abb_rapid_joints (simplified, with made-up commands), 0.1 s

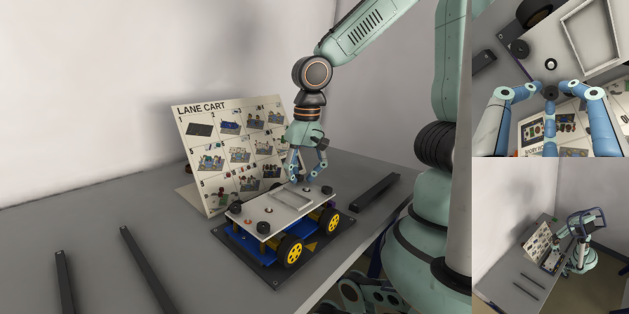R joints -44 -5 132 -11 46 21, 216 209 94, 0 0 -100, 87 49 0, 32, tips 0 -24 147, 21 12 146, -21 12 147. Torso joints 165. Base. Camera -94 687 360, 71 -60 -37, -64 -77 0
MoveAbsJ [-43.5,-5.3,131.9,-10.6,45.8,21.2], v10, fine, tool0;
g_MoveTo 32.2;
Set_thumb [0.0,-24.1,146.6];
Set_index [20.8,11.9,146.4];
Set_middle [-21.2,11.7,146.7];
Set_torso [164.8];
Set_base [0.0,0.0,0.0];

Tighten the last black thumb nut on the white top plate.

MoveAbsJ [-43.4,-5.2,131.9,-10.7,45.8,-8.3], v10, fine, tool0;
g_MoveTo 32.3;
Set_thumb [0.0,-24.2,146.3];
Set_index [21.3,12.4,146.7];
Set_middle [-21.1,11.6,146.7];
Set_base [0.0,0.2,0.0];
